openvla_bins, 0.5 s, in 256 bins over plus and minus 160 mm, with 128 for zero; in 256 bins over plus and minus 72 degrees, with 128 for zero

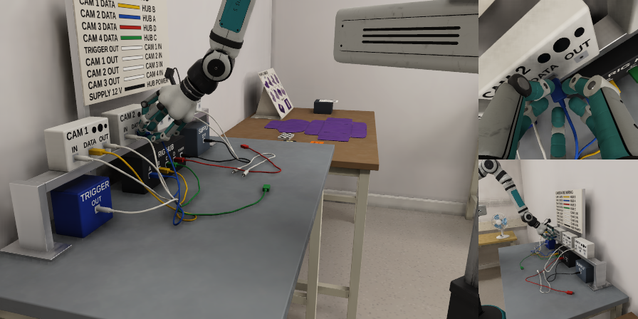R -226 -74 1041, -71 58 40, 64 77 3, 27, tips 0 -21 147, 20 -6 147, 13 18 147, -13 18 147, -20 -6 147. Base. Camera 401, 0 -96 -29

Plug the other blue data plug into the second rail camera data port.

121 124 130 128 128 128 0 128 133 126 121 130 124 125 123 125 132 123 125 135 130 124 128 128 128
